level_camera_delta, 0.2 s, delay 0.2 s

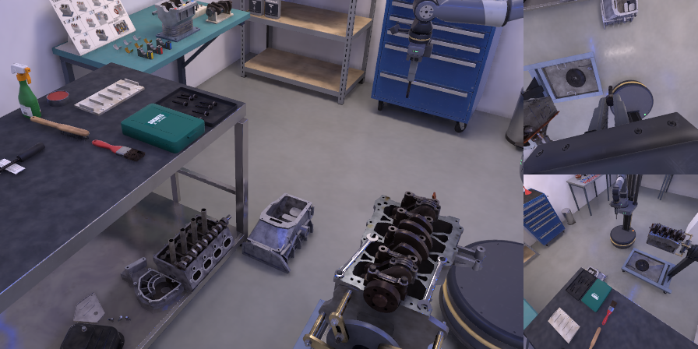R 501 732 1539, 1 100 0, 37 0 93, 13. Base. Camera 1864, 1 60 80, 100 -2 0

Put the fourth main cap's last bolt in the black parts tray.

R501499498500500500487 B515497500
